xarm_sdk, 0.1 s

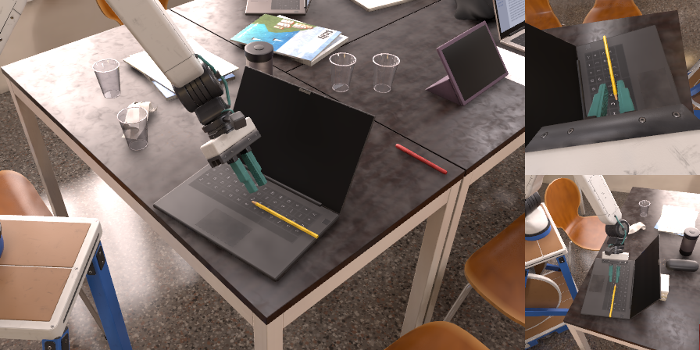R 474 -537 815, -37 -52 -77, -81 58 0, 18. Camera -386 -624 1560, 76 7 -64, 7 -100 -2
arm.set_servo_cartesian([474.1, -536.5, 814.8, 179.9, -39.6, -125.5])
arm.set_gripper_position(141)

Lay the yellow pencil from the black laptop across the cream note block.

arm.set_servo_cartesian([475.1, -539.5, 808.6, 180.3, -40.0, -125.2])
